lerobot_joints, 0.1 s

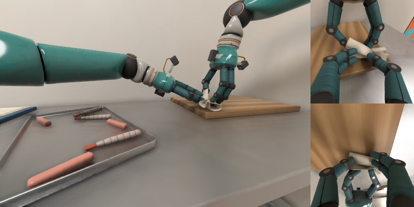R joints 130 95 -106 106 114 -68 -141, 498 -318 898, 7 22 -97, -99 14 -4, 39, tips 0 -28 146, 12 27 147, -12 30 147. L joints 101 13 -58 53 125 -57 15, 502 -273 895, -30 -86 -40, -93 36 -8, 22, tips 0 20 146, 12 -19 146, -12 -20 146. Torso joints 380. Base. Head -18 12. Camera 184 -29 957, 93 -30 -21, -31 -95 0
{"right_j1.pos": 130.1, "right_j2.pos": 94.7, "right_j3.pos": -106.4, "right_j4.pos": 106.5, "right_j5.pos": 113.6, "right_j6.pos": -67.6, "right_j7.pos": -140.5, "right_grip.pos": 31, "right_thumb_x.pos": 0.0, "right_thumb_y.pos": -28.0, "right_thumb_z.pos": 145.6, "right_index_x.pos": 11.5, "right_index_y.pos": 27.1, "right_index_z.pos": 146.5, "right_middle_x.pos": -11.5, "right_middle_y.pos": 29.6, "right_middle_z.pos": 147.0, "left_j1.pos": 100.8, "left_j2.pos": 12.8, "left_j3.pos": -58.2, "left_j4.pos": 53.0, "left_j5.pos": 125.1, "left_j6.pos": -56.9, "left_j7.pos": 15.4, "left_grip.pos": 18, "left_thumb_x.pos": 0.0, "left_thumb_y.pos": 19.7, "left_thumb_z.pos": 145.6, "left_index_x.pos": 11.5, "left_index_y.pos": -19.4, "left_index_z.pos": 146.4, "left_middle_x.pos": -11.5, "left_middle_y.pos": -19.7, "left_middle_z.pos": 146.3, "t1.pos": 380.4, "forward.pos": 0.0, "left.pos": 0.0, "turn_left.pos": 0.0, "pan.pos": -17.9, "tilt.pos": 12.0}

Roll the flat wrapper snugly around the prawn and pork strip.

{"right_j1.pos": 130.1, "right_j2.pos": 94.7, "right_j3.pos": -106.4, "right_j4.pos": 106.5, "right_j5.pos": 113.5, "right_j6.pos": -67.5, "right_j7.pos": -140.5, "right_grip.pos": 31, "right_thumb_x.pos": 0.0, "right_thumb_y.pos": -28.0, "right_thumb_z.pos": 145.7, "right_index_x.pos": 11.5, "right_index_y.pos": 27.0, "right_index_z.pos": 146.6, "right_middle_x.pos": -11.5, "right_middle_y.pos": 29.3, "right_middle_z.pos": 146.9, "left_j1.pos": 101.7, "left_j2.pos": 11.9, "left_j3.pos": -58.5, "left_j4.pos": 51.3, "left_j5.pos": 125.2, "left_j6.pos": -58.1, "left_j7.pos": 16.1, "left_grip.pos": 17, "left_thumb_x.pos": 0.0, "left_thumb_y.pos": 19.4, "left_thumb_z.pos": 145.2, "left_index_x.pos": 11.5, "left_index_y.pos": -18.7, "left_index_z.pos": 145.8, "left_middle_x.pos": -11.5, "left_middle_y.pos": -19.0, "left_middle_z.pos": 145.7, "t1.pos": 380.4, "forward.pos": 0.1, "left.pos": -0.1, "turn_left.pos": 0.0, "pan.pos": -17.9, "tilt.pos": 12.0}
